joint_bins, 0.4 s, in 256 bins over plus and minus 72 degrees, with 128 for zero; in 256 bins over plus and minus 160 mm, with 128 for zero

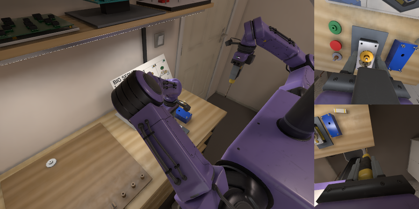R joints 127 86 89 131 2 -153 -66, 320 -319 1140, 0 0 -100, 2 -100 0, 30. L joints 125 6 50 98 -36 -65 92, 449 -3 934, 0 0 -100, 10 -99 0, 54. Torso joints 751. Base. Camera 108 388 1523, 54 -49 -68, -67 -75 1

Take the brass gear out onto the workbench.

128 128 128 128 128 128 128 55 128 128 128 128 128 128 128 147 128 128 128 128
